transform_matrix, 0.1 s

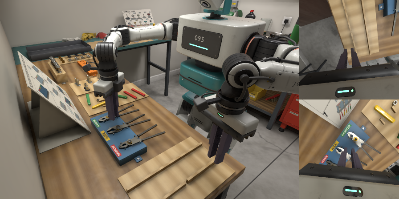R 533 -59 78, 0 1 -100, -86 -51 -1, 17. L 402 328 114, 0 0 -100, -13 -99 0, 15. Base. Camera 763 508 521, -50 -69 -53, -81 58 1
right matrix: 0.508 -0.861 0.005 0.533 -0.861 -0.508 0.005 -0.059 -0.002 -0.007 -1.000 0.078; gripper: 0.017
left matrix: 0.991 -0.133 -0.003 0.402 -0.133 -0.991 0.000 0.328 -0.003 0.000 -1.000 0.114; gripper: 0.015
base: 0.000 0.000 0.000

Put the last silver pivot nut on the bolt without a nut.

right matrix: 0.750 -0.662 -0.005 0.531 -0.662 -0.750 0.001 -0.082 -0.004 0.003 -1.000 0.078
left matrix: 0.991 -0.133 -0.002 0.401 -0.133 -0.991 0.001 0.327 -0.003 0.000 -1.000 0.113
